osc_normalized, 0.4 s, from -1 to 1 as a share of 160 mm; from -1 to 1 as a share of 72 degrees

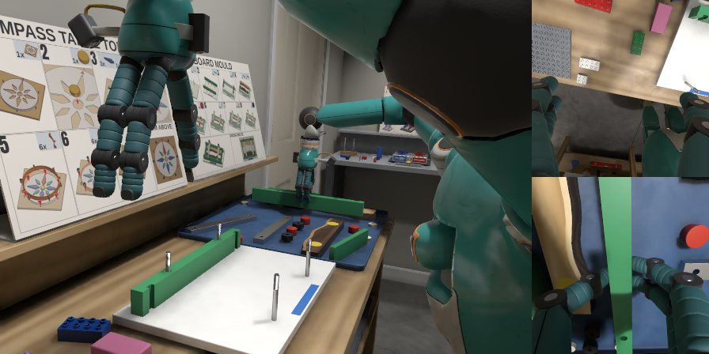R 425 -566 919, 0 0 -100, 16 99 0, 15, tips 0 -17 144, 12 16 146, -12 16 146. L 470 336 1149, 0 0 -100, 0 -100 0, 126, tips 0 75 145, 12 -74 147, -12 -74 147. Base. Camera 298 702 1218, 19 -96 -19, -98 -20 5

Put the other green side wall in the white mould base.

[-0.192, 0.259, 0.283, -0.001, -0.002, 0.039, 0.99, 0.000, 0.000, 0.000, 0.000, 0.000, 0.000, 0.000, 0.000, 0.000, 0.000, 0.000, 0.000, 0.000, 0.000, 0.000, -1.00, 0.000, 0.000, 0.000, 0.000, 0.000, 0.000, 0.000, 0.000, 0.000, 0.000, 0.000, 0.000]
